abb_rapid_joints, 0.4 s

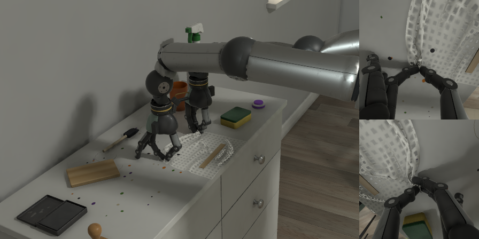R joints 70 -15 -2 22 -59 -93 99, 694 12 20, 1 1 -100, 91 -42 0, 0, tips 0 -7 145, 23 -5 144, 0 10 148, -23 86 142. L joints 98 10 -126 43 -70 30 134, 703 204 16, 1 0 -100, -99 -12 -1, 0, tips 0 10 143, 23 -88 140, 0 -7 144, -23 -79 145. Torso joints 719. Camera -35 1238 776, 49 -75 -45, -85 -52 -5
T_ROB_R: MoveAbsJ [69.8,-15.5,-2.1,22.2,-59.5,-93.5,99.5], vmax, fine, tool0;
T_ROB_R: g_MoveTo 0.0;
T_ROB_R: Set_thumb [0.0,-7.2,145.0];
T_ROB_R: Set_index [23.0,-5.3,143.7];
T_ROB_R: Set_middle [0.0,9.8,147.8];
T_ROB_R: Set_ring [-23.0,86.5,141.7];
T_ROB_L: MoveAbsJ [98.0,9.8,-125.8,43.3,-70.1,29.8,133.6], vmax, fine, tool0;
T_ROB_L: g_MoveTo 0.0;
T_ROB_L: Set_thumb [0.0,9.7,142.7];
T_ROB_L: Set_index [23.0,-88.4,140.5];
T_ROB_L: Set_middle [0.0,-6.9,143.8];
T_ROB_L: Set_ring [-23.0,-78.7,144.5];
Set_torso [719.1];

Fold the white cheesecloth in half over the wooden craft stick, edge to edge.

T_ROB_R: MoveAbsJ [69.8,-15.5,-2.1,22.1,-59.4,-93.4,99.4], vmax, fine, tool0;
T_ROB_R: Set_thumb [0.0,0.7,141.6];
T_ROB_R: Set_index [23.0,-5.0,144.1];
T_ROB_R: Set_middle [0.0,-1.1,143.7];
T_ROB_R: Set_ring [-23.0,88.0,140.2];
T_ROB_L: MoveAbsJ [98.2,10.7,-124.9,45.2,-70.2,28.6,134.3], vmax, fine, tool0;
T_ROB_L: Set_thumb [0.0,6.9,141.6];
T_ROB_L: Set_index [23.0,-89.4,140.1];
T_ROB_L: Set_middle [0.0,-1.9,141.7];
T_ROB_L: Set_ring [-23.0,-78.3,144.6];
